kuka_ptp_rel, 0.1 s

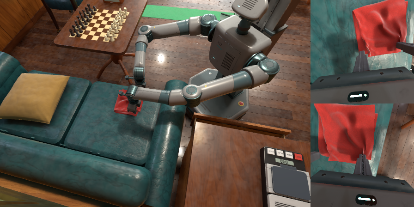R joints 77 39 -86 96 -106 86 103, 651 -231 473, 9 -4 -99, -71 -70 -4, 2. L joints 86 -10 -99 38 94 -76 3, 758 -111 498, 8 -7 -99, -71 -71 0, 0. Torso joints 319. Camera 885 471 1604, -22 -44 -87, -85 52 -5

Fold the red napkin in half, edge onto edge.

R: GRIP(0.0)
L: GRIP(0.4)
